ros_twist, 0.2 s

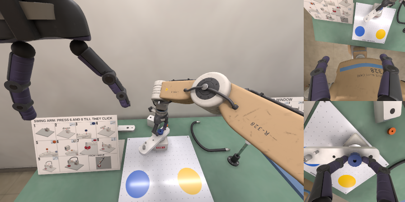R 514 -161 139, 0 0 -100, 53 -85 0, 34, tips 0 -24 146, 0 26 147. L 276 65 545, 0 0 -100, 0 -100 0, 126, tips 0 75 146, 0 -74 147. Base. Camera 103 -20 663, 79 -18 -58, -22 -98 0

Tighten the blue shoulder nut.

right_twist: {linear: {x: 0.002, y: 0.000, z: -0.001}, angular: {x: 0.00, y: 0.00, z: -2.01}}
right_gripper: {position: 0.017}
right_thumb: {thumb_x: 0.000, thumb_y: -0.003, thumb_z: -0.004}
right_index: {index_x: 0.000, index_y: -0.010, index_z: -0.008}
left_twist: {linear: {x: 0.000, y: 0.000, z: 0.000}, angular: {x: 0.00, y: 0.00, z: 0.00}}
left_gripper: {position: 0.126}
left_thumb: {thumb_x: 0.000, thumb_y: 0.000, thumb_z: 0.000}
left_index: {index_x: 0.000, index_y: 0.000, index_z: 0.000}
cmd_vel: {linear: {x: 0.000, y: 0.000}, angular: {z: 0.00}}
